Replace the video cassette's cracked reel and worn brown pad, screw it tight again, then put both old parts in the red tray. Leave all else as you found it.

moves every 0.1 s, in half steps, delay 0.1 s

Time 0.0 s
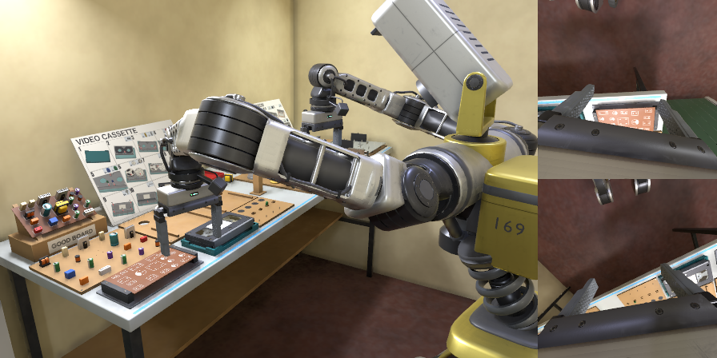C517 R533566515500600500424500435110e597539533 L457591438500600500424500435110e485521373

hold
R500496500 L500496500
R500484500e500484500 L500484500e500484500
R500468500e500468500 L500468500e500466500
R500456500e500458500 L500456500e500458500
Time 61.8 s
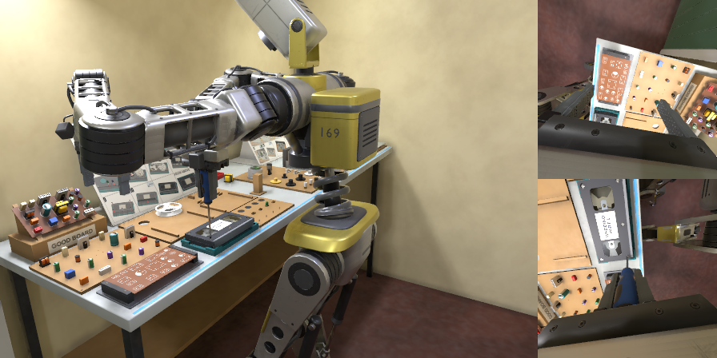C517 R458584492500600500589500455025e475518561 L409565456500600500416500554110e441526393

R498502500
R498496500500506500500
R500494502500548500500
R502494502500592500500
R500498500500612500500
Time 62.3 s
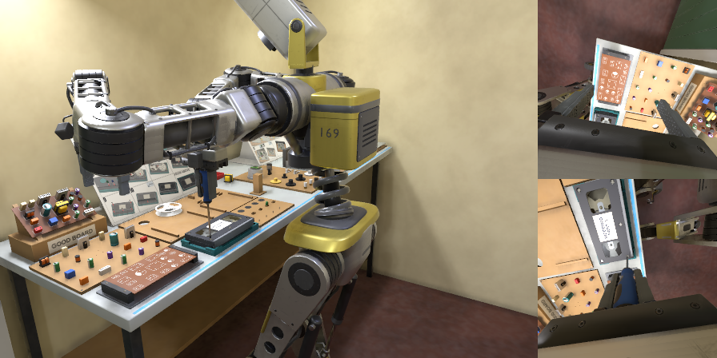C517 R457584492500600500575500433025e475517561 L409565456500600500416500554110e441527393

R500502500500616500500
R500502500500616500500
R500500500500616500500
R500500500500616500500e502480496
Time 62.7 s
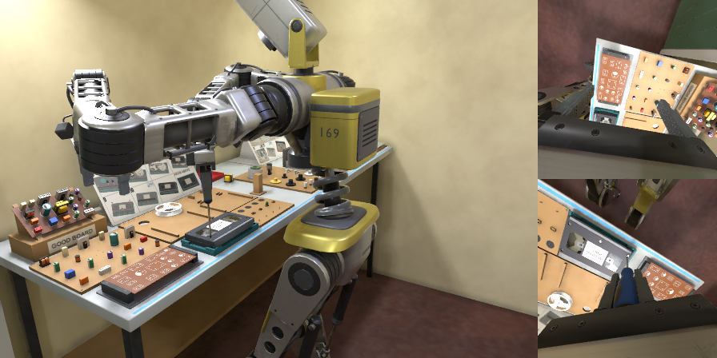C517 R457584492501600500495500400025e476515561 L409565456500600500416500554110e441527393

R500500500500616500500
R500500500500616500500
R498500500500618500500
R498500500500618500500
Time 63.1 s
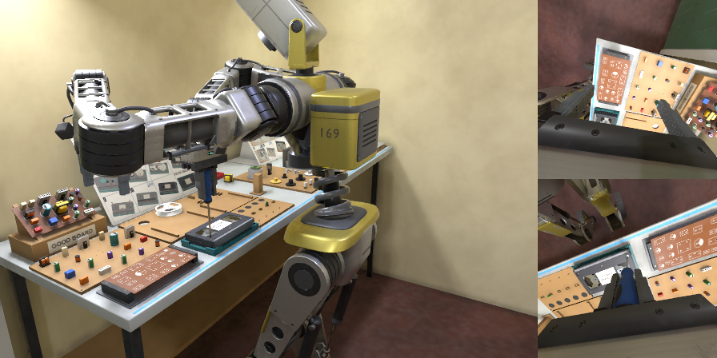C517 R457584492501600500419500441025e476511560 L409565456500600500416500554110e441527393

R500500498500616500500
R502500498500616500500
R502498500502616500500
R500500500500616500500
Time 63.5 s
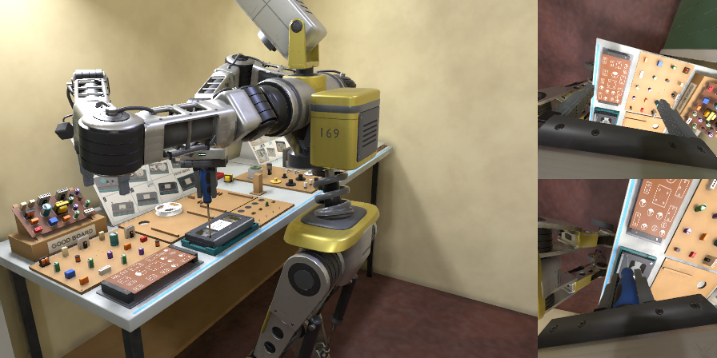C517 R457584492500600500404500526025e477508558 L409565456500600500416500554110e441527393

R498500500500616500500
R500500500500616500500
R500498500502618500500
R502498498500618500500e506472485
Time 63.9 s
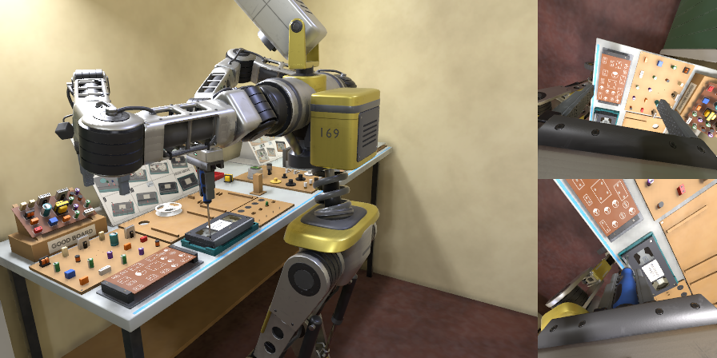C517 R457584492500600500460500592025e477503556 L409565456500600500416500554110e441527393

R500500500500616500500
R500502500500616500500
R500500500500616500500
R500498500500616500500
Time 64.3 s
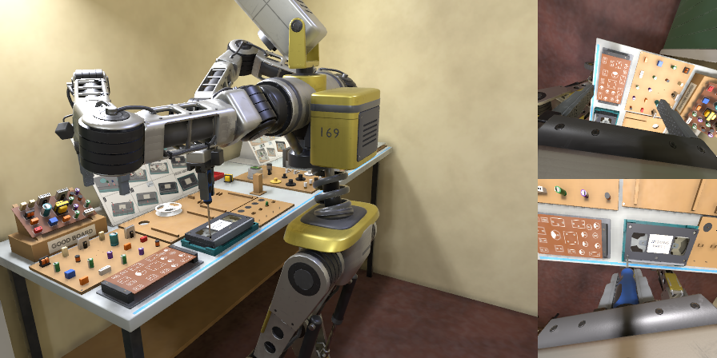C517 R457584492500600500537500593025e479499554 L409565456500600500416500554110e441526393

R500500500500608500500
R500508502500568500500
R500514502500514500500e496512502
R502512502500454498500e488534517
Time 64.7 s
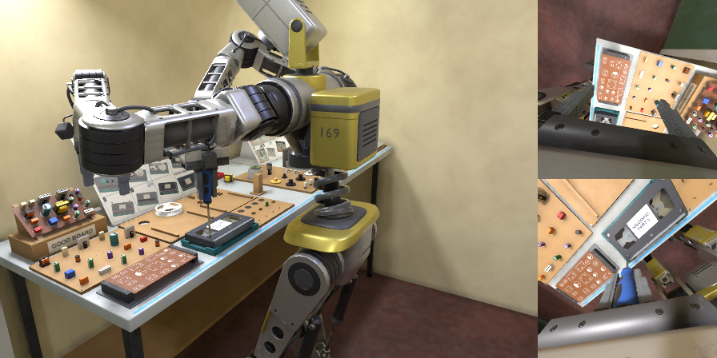C517 R457584492500600500590500544025e480494551 L409565456500600500416500554110e441527393

R500512502500406498500e485540520
R500512502500384498500
R502512502500380500500
R502512502500380500500
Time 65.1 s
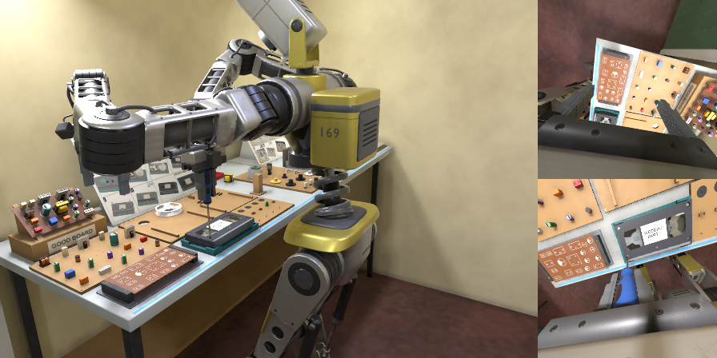C517 R457584492500600500541500591025e478501555 L409565456500600500416500554110e441526393

R502512502500380500500
R500512502500382500500
R500510502502380500500
R500510504502380500500
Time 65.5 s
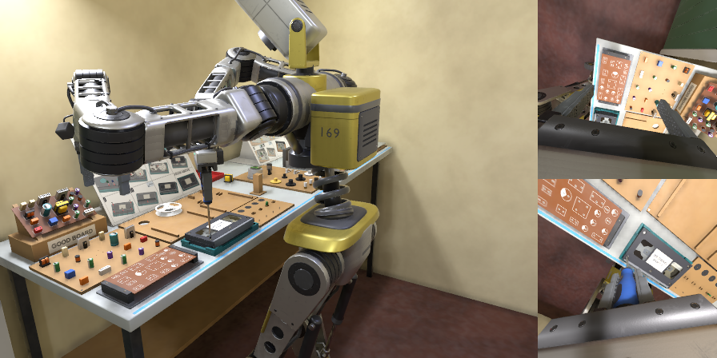C517 R458584492500600499455500589025e477506558 L409565456500600500416500554110e441526393

R500512504500380500500
R500510504500380500500
R498510502500382500500
R498510502502382500500
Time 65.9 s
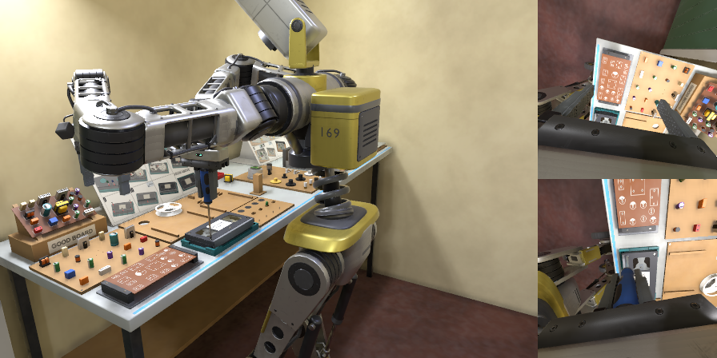C517 R458584492500600499402500520025e476511559 L409565456500600500416500554110e441526393

R500510502500380500500
R498510502500380502500
R498512502500380500500
R498512502500380500500
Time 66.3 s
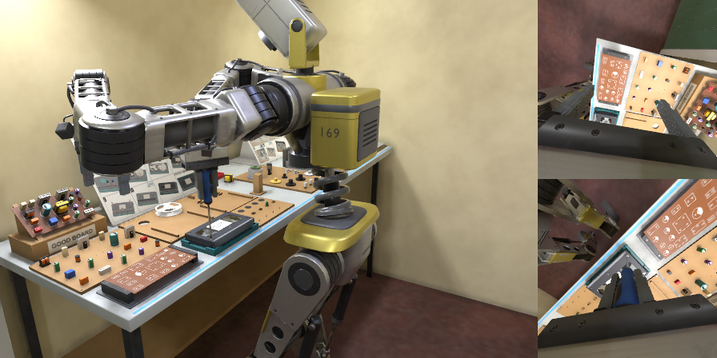C517 R458584492501600500423500436025e476514560 L409565456500600500416500554110e441526393

R498512502500380502500
R498512502500380500500
R498512500500382500500
R498512500500382500500
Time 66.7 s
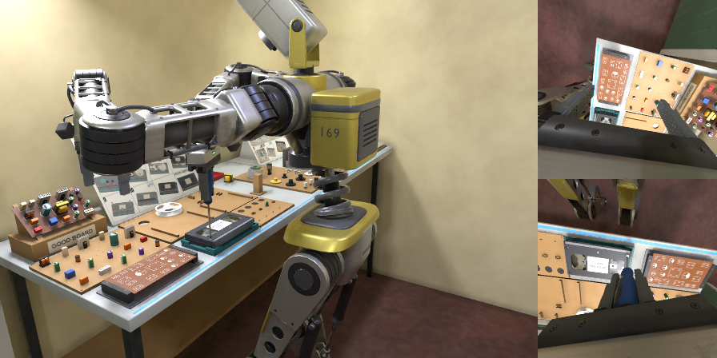C517 R457584492501600500502500400025e475517561 L409565456500600500416500554110e441526393

R498512500500380500500
R498510500498380500500
R498510502498388500500
R500510502498430500500
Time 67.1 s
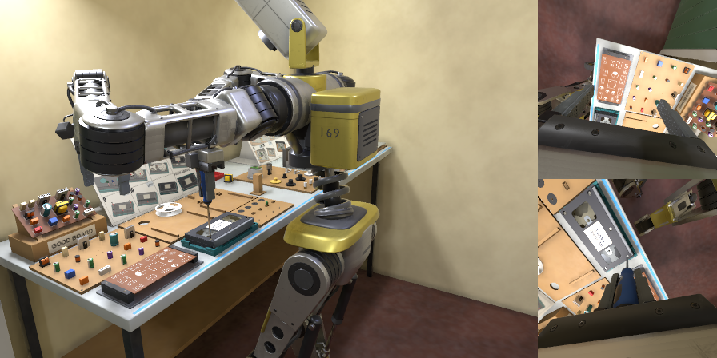C517 R457584492501600500579500439025e475519561 L409565456500600500416500554110e441526393

R500510500
R500510500500494500500
hold
hold
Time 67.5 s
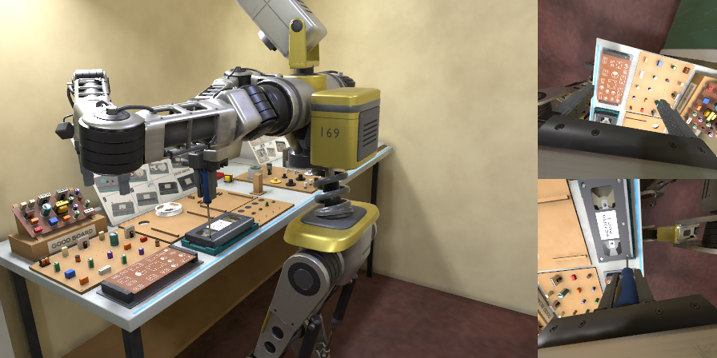C517 R457584492501600500590500456025e475519561 L409565456500600500416500554110e441526393

R500502502
R500496502500508500500
R500494502500548500500e502484500
R500496500500592500500
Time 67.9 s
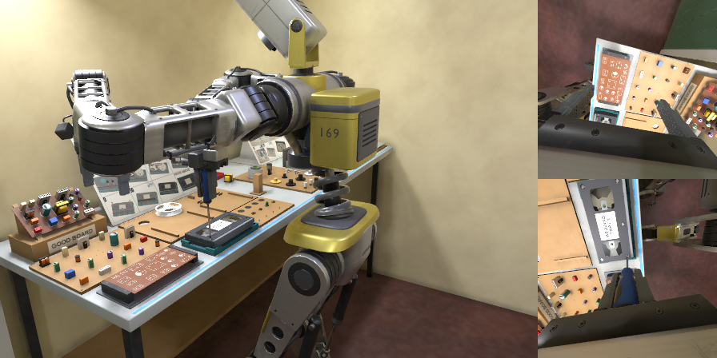C517 R457584492501600500581500442025e475517561 L409565456500600500416500554110e441527393

R500498500500612500500
R500500500500616500500
R500500500500618500500
R500500500500618500500
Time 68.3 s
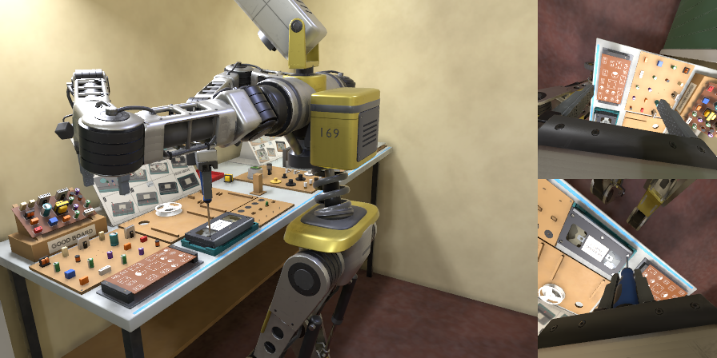C517 R457584492500600500507500400025e476515561 L409565456500600500416500554110e441527393

R500500500500616500500
R500500500500616500500
R502500500500616500500
R502500500500616500500
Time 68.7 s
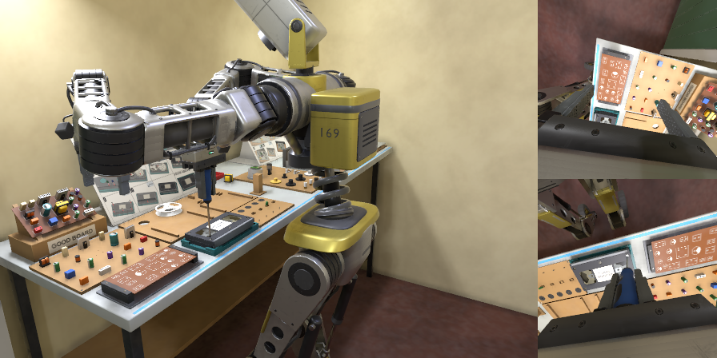C517 R457584492500600500427500432025e476512560 L409565456500600500416500554110e441527393

R500500500500616500500
R500500500500616500500
R500500498500616500500
R500500498500616500500e503476488
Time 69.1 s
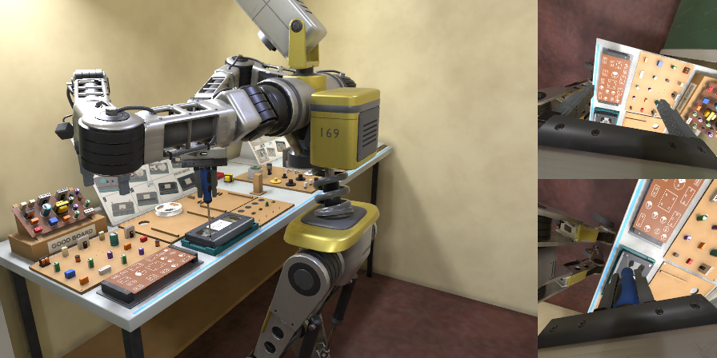C517 R457584492500600500401500514025e476509559 L409565456500600500416500554110e441527393

R500500500500618500500
R500500500500618500500
R500500500500616500500
R500498500500616500500
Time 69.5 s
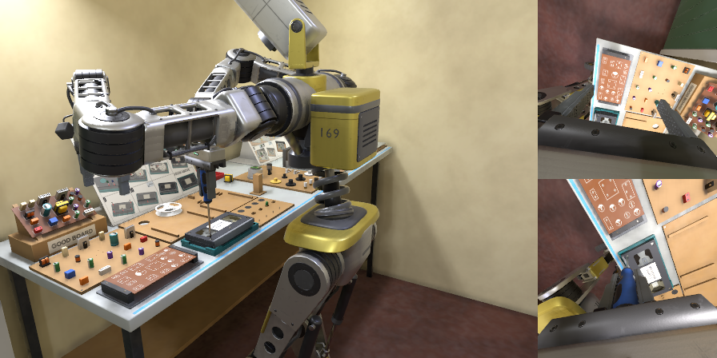C517 R457584492500600500450500586025e477504557 L409565456500600500416500554110e441527393

R500498500500616500500
R500500500500616500500
R500502500500616500500
R500500500500616498500
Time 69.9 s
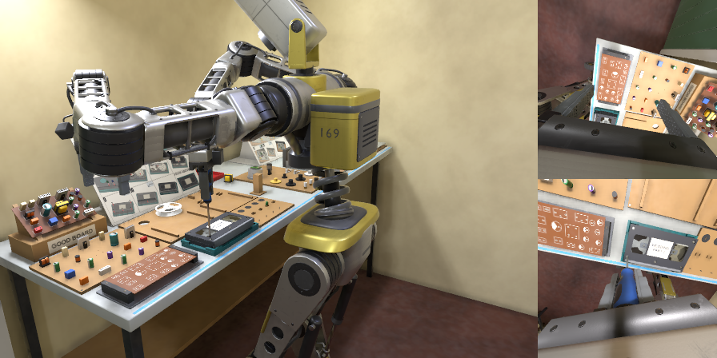C517 R457584492500600500536500593025e479499554 L409565456500600500416500554110e441527393

R500500500500618498500
R498500500500610500500
R500508500500566500500
R502512500500514500500e496508500
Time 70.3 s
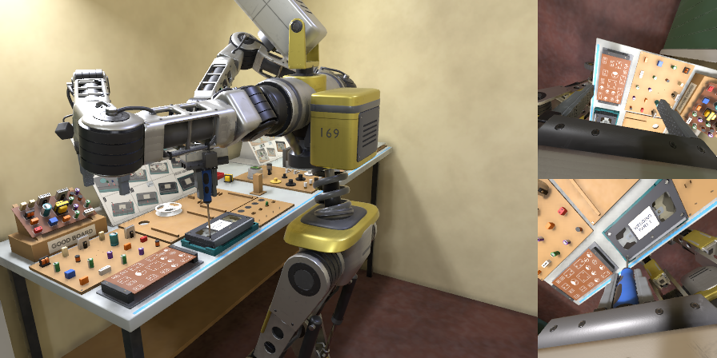C517 R457584492500600500589500545025e480494551 L409565456500600500416500554110e441527393

R502512500500454500500e488530515
R502512500500404500500e485542520
R500512500500384498500e488538517
R500512502500382498500
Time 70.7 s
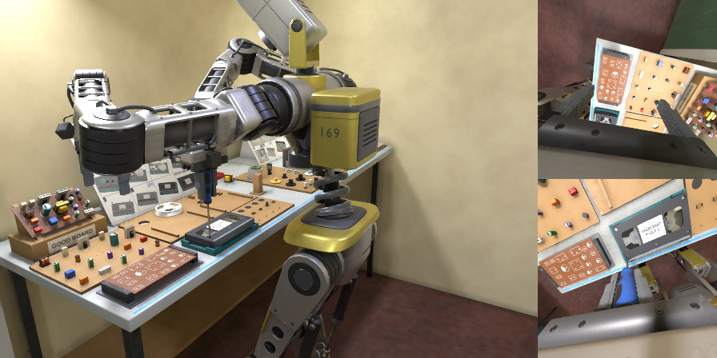C517 R457584492500600500551500586025e478500554 L409565456500600500416500554110e441526393

R502512502500380500500
R502512502500380500500
R500512502500380498500
R500512504500380498500
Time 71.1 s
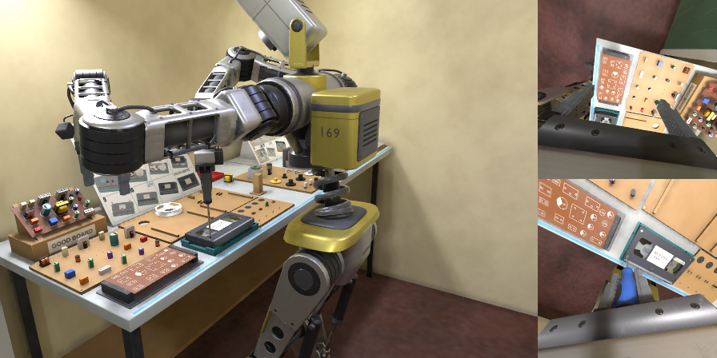C517 R457584492500600500464500593025e477505557 L409565456500600500416500554110e441526393

R500512504500380500500
R500512504500382500500
R500512502500382500500
R500512502500380500500
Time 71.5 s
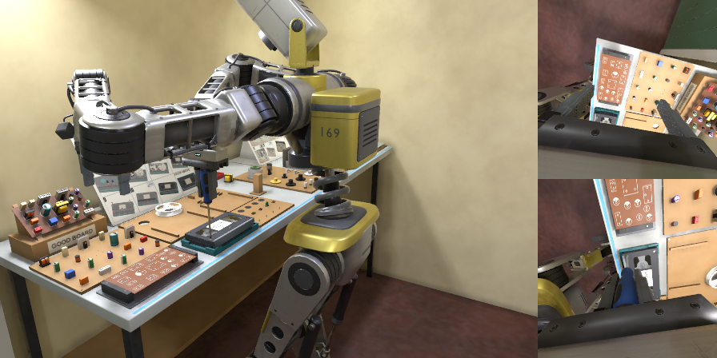C517 R458584492501600499405501531025e476510559 L409565456500600500416500554110e441526393

R500512502500380500500
R498512502500380500500
R498512502500380500500
R498512502500380502500
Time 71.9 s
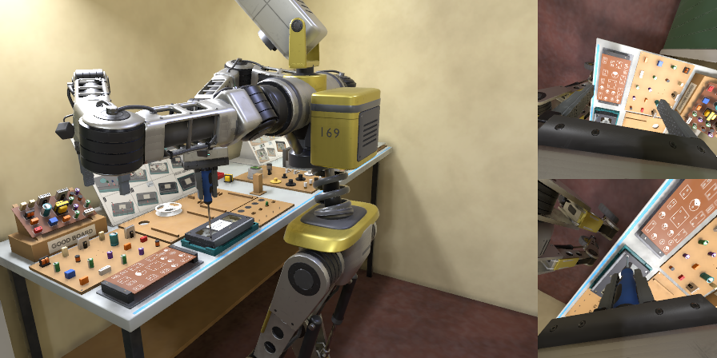C517 R457584492501600500417501444025e476514560 L409565456500600500416500554110e441526393

R498510502500382502500
R498510500500382500500
R498510500500380500500
R498510500498380502500
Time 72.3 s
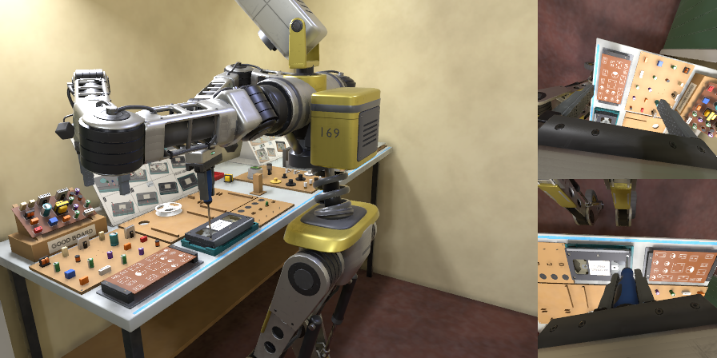C517 R457584492501600501492501400025e475516560 L409565456500600500416500554110e441526393

R498512502498380500500
R498512500500380500500
R498512500500380500500
R500512500498390500500
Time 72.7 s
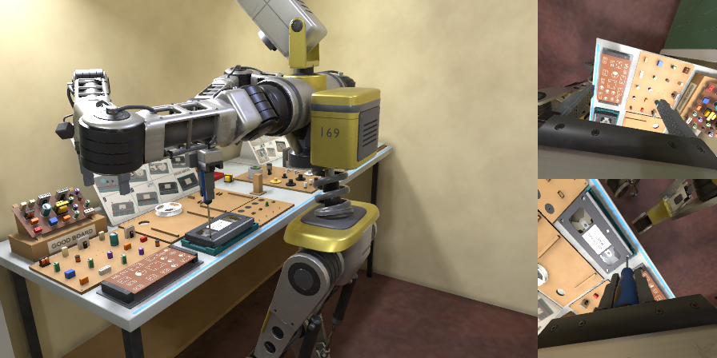C517 R457584492501600501573500432025e475518561 L409565456500600500416500554110e441526393

R500512502498432500500
R500512500500474502500
hold
R498512500500498500500
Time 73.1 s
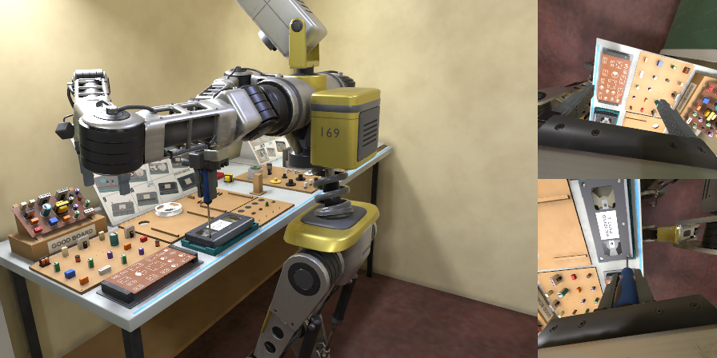C517 R457584492500600501590500456025e475519561 L409565456500600500416500554110e441526393

R498512502
R498510502
R498504502
R498496500500506500500
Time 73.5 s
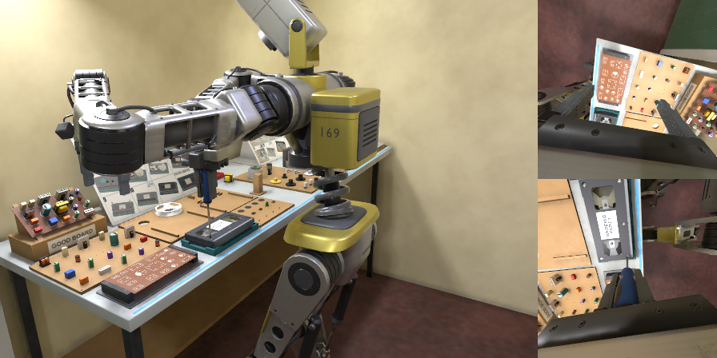C517 R457584492501600501590500456025e475519561 L409565456500600500416500554110e441526393

R498492500500548500500e502484500
R500488500500592502500e502482500
R500492502500612502500e502484500
R498494504500616500500
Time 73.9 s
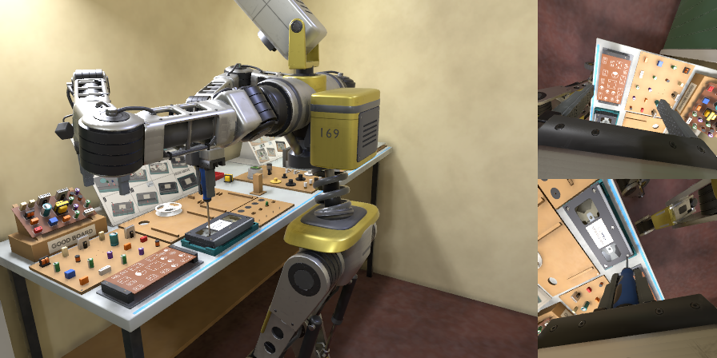C517 R457582492500600500551500414025e476515561 L409565456500600500416500554110e441527393

R493496505500614498500
R489496507500614500500
R487496508500616500500
R487496510500616500500
